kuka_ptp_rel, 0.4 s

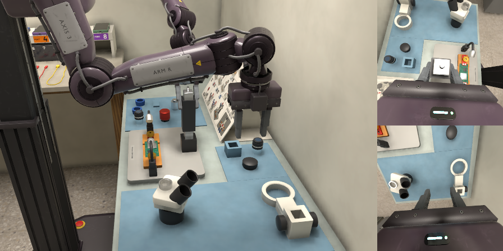R joints 11 4 2 94 16 -105 72, 501 -281 237, 0 0 -100, 100 0 0, 50. L joints 68 38 -114 100 -25 -2 -128, 386 6 177, 0 -59 -81, -100 -1 0, 42. Torso joints 887. Base. Camera 269 -968 655, 10 86 -49, 99 -12 -1

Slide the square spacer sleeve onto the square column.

L: PTP_REL {A1 -1.04, A2 -0.76, A3 -0.32, A4 -1.62, A5 0.90, A6 0.29, A7 -0.78}
L: GRIP(24.9)
